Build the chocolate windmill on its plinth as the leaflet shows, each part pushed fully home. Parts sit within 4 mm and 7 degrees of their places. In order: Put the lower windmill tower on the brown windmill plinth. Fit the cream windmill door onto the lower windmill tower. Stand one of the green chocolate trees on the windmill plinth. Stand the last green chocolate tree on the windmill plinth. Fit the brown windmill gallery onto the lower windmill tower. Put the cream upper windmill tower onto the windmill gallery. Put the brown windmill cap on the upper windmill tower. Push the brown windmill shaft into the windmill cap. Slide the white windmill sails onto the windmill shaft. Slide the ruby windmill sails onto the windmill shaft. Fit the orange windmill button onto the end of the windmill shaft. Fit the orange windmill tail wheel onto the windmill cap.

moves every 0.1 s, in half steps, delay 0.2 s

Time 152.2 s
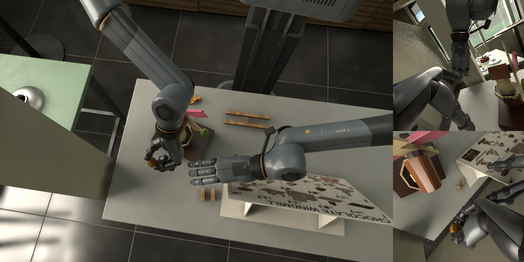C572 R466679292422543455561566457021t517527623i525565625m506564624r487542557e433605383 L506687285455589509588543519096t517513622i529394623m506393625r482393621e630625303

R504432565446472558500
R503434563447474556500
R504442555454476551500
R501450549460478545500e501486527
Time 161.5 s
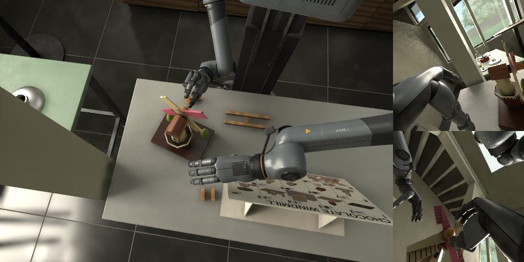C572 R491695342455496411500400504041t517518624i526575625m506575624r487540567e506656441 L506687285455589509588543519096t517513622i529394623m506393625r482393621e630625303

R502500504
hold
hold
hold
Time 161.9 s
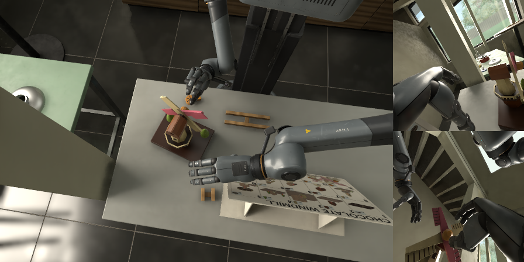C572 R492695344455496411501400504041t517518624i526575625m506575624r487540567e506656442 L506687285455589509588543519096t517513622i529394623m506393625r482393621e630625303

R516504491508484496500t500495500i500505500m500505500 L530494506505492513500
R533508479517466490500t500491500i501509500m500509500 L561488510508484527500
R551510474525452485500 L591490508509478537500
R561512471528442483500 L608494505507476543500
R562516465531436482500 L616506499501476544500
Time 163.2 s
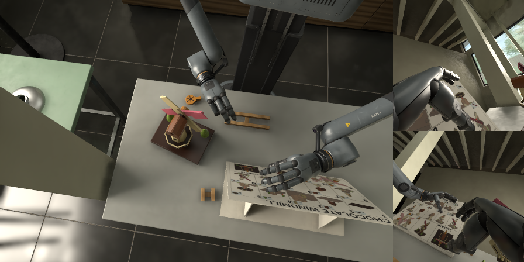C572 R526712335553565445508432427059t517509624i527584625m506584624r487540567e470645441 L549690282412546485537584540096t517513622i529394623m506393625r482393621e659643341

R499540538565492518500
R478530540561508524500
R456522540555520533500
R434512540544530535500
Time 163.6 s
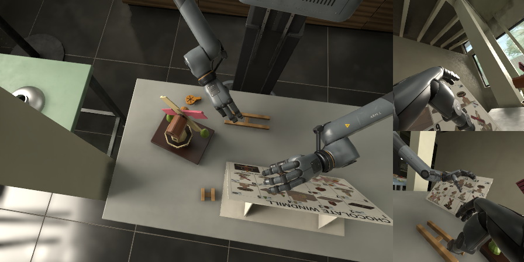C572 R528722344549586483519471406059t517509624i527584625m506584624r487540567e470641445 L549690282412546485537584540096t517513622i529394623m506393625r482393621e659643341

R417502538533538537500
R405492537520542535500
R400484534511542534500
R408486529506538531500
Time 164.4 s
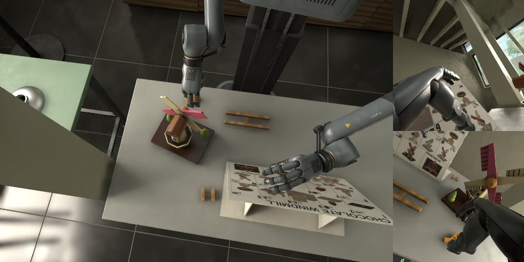C572 R491722359504600502469503405059t517509624i527584625m506584624r487540567e512636461 L549690282412546485537584540096t517513622i529394623m506393625r482393621e659643341

R492516502499502504500
R498510499
hold
hold
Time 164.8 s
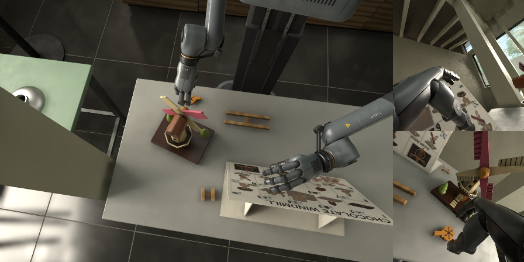C572 R487725360500600501465501406059t517509624i527584625m506584624r487540567e517638460 L549690282412546485537584540096t517513622i529394623m506393625r482393621e659643341

hold
R500516500e493508496
R500534500e488514492
R500544500500502500500e486518488
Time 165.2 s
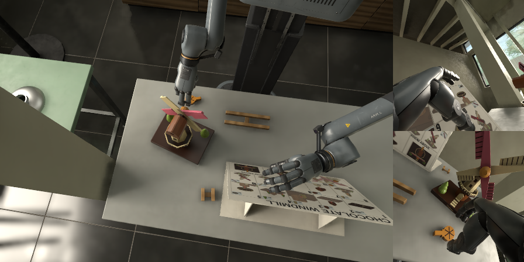C572 R488726360500600501465501406059t517509624i527584625m506584624r487540567e516638459 L549690282412546485537584540096t517513622i529394623m506393625r482393621e659643341

R500544500
R500534500
R500520500e492508494
R500508500e488502499
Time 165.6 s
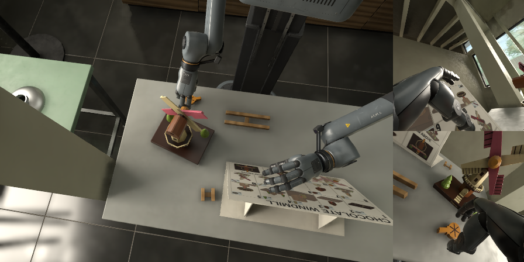C572 R488734360500600502465501406059t517509624i527584625m506584624r487540567e515642457 L549690282412546485537584540096t517513622i529394623m506393625r482393621e659643341

Re496500499
hold
hold
Rt500504500i500499499m500497500
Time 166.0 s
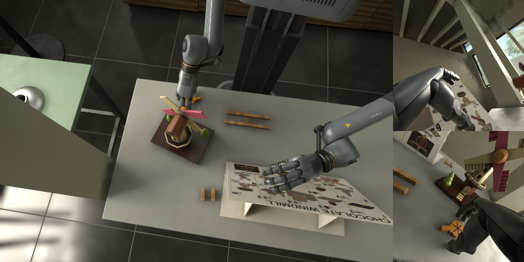C572 R488736360500600501465501406059t517509624i527584625m506584624r487540567e514642456 L549690282412546485537584540096t517513622i529394623m506393625r482393621e659643341

Rt500510500i499493499m500492500
Rt500513500i499489500m500488500
Rt500511500i499488500m500488500
Rt500510500i499489500m500488500
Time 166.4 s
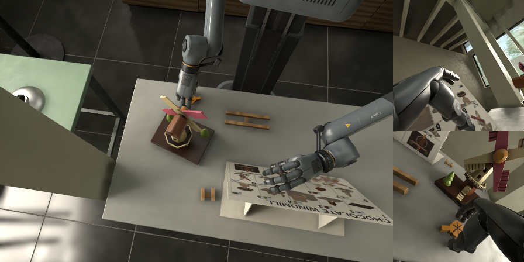C572 R488736360500600501465501406040t517519624i526576625m506575625r487540567e514642456 L549690282412546485537584540096t517513622i529394623m506393625r482393621e659643341

Rt500509500i499490500m500495500
Rt501502499i500499499m500500499
Rt501509498i500497499m500497498r500500498
Rt502516495i500494498m500493497r500500497
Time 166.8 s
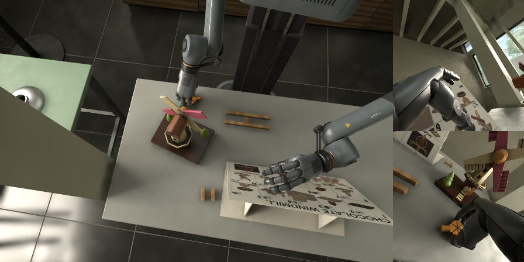C572 R488736360500600501465501406033t516521624i526571625m506570625r487540567e514642456 L549690282412546485537584540096t517513622i529394623m506393625r482393621e659643341

R500498500t502517495i499492498r500500497 L503498502502500497500
R504484498501498498500t502518496i499490498m500490498r500500497 L518496512505504482500
R508468496503494499500t501517496i499489498m500490497r500500497 L538498523509508465500
R519458486507482497500r500500497 L552508530512504457500
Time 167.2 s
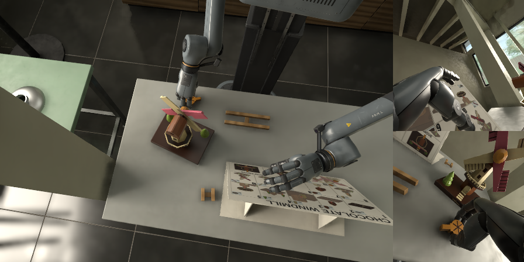C572 R488734359500600502466502406031t517523623i526571624m506570625r487540563e513642457 L552690284417555488546579541096t517513622i529394623m506393625r482393621e662640341

R534454475512470493500i499490498r500500497 L561524531509498458500
R552456463518456491500 L557540526506494466500
R569460452522442489500r500501497 L548548518504488476500
R576462448527436489500 L534544511502488487500
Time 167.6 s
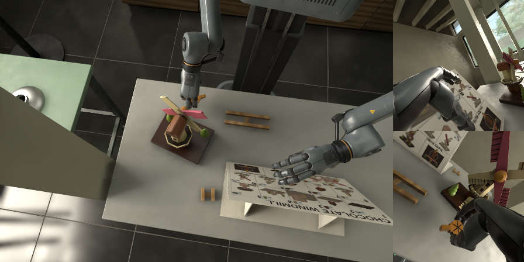C572 R496725355503599511486511402031t516523623i526571625m506569624r487540560e494641457 L564696290434575491564561546096t517513622i529394623m506393625r482393621e672630347

R576460445528434490500 L521532505499490494500
R572452440531438497500r500501499 L512518501
R561444435533444508500e459564342
R545434429534452521500
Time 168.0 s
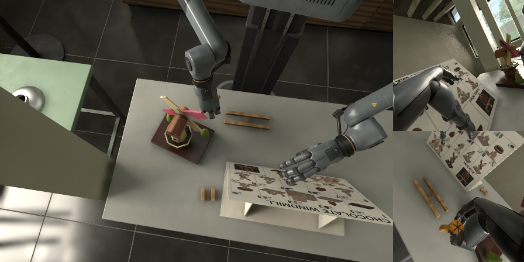C572 R513715343494594534537534413031t516523623i526571625m506569624r487542557e470651433 L569703291440579487564557551096t517513622i529394623m506393625r482393621e672633355

R533428426533458530500
R525424423531462536500
R519424421528464541500e522496310
R509438422520474545500e507464321
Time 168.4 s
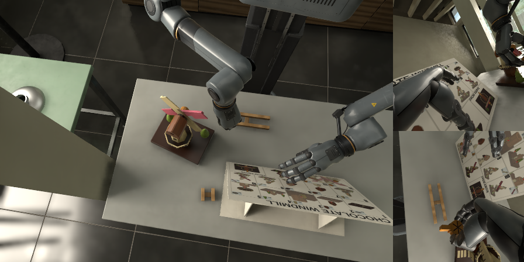C572 R519700328461578548549562439030t516523623i526571625m506569624r487542557e471660395 L569703291440579487564557551096t517513622i529394623m506393625r482393621e672633355

R495458422512484547500e490432336
R476484421501494549500e489424367
R458502419490502551500e500432396
R443514427486504549500e499436420
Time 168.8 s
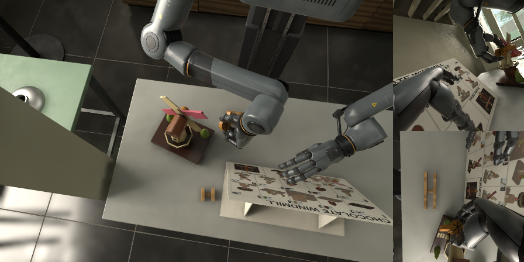C572 R515692311431554547527580447030t516523623i526570625m506569624r487542557e471648359 L569703291440579487564557551096t517513622i529394623m506393625r482393621e672633355

R429516440490504544500e494432433
R414516456498500539500e488428446
R404512471505498535500e486430457
R395510480511496534500e487444469
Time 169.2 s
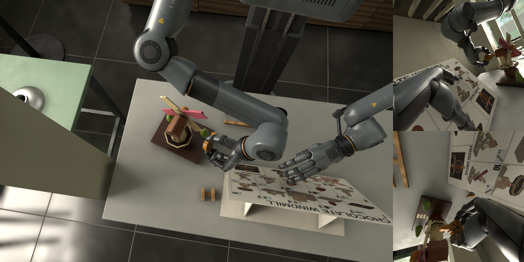C572 R501695299418534546501582443030t516523623i526570625m506569624r487542557e471633344 L569703291440579487564557551096t517513622i529394623m506393625r482393621e672633355

R395510484513496531500e491468484
R412508494514496526500
R428506502511496522500
R452504511508496517500
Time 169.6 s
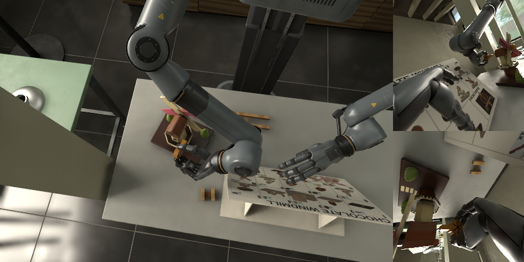C572 R478696296412509546482585450030t516523623i526570625m506569624r487542557e469626340 L569703291440579487564557551096t517513622i529394623m506393625r482393621e672633354

R475502515505498511500
R493502514
R503500514
hold
